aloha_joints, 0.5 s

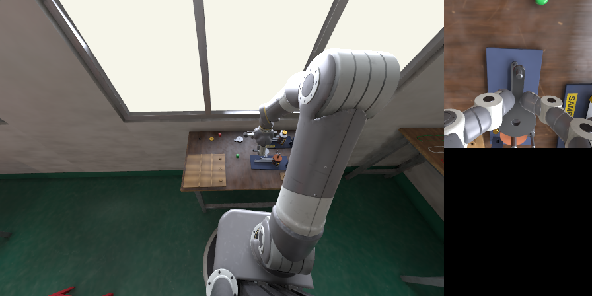R joints 2 24 4 118 -18 43 -8, 533 -2 898, 3 -5 -100, 100 7 2, 5, tips 0 -16 175, 30 100 175, 0 12 177, -30 95 176. Torso joints 736. Base. Camera 13 164 1596, 59 6 -81, 10 -100 0
[0.038, 0.417, 0.070, 2.059, -0.320, 0.751, -0.136, 0.03, 0.000, -0.016, 0.175, 0.030, 0.100, 0.175, 0.000, 0.012, 0.177, -0.030, 0.095, 0.176, 0.736, 0.000, 0.000, 0.000]

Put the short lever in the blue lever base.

[0.148, 0.437, 0.043, 2.038, -0.323, 0.741, -0.265, 0.00, 0.000, 0.006, 0.165, 0.030, 0.099, 0.175, 0.000, -0.021, 0.158, -0.030, 0.095, 0.176, 0.736, 0.000, 0.000, 0.000]
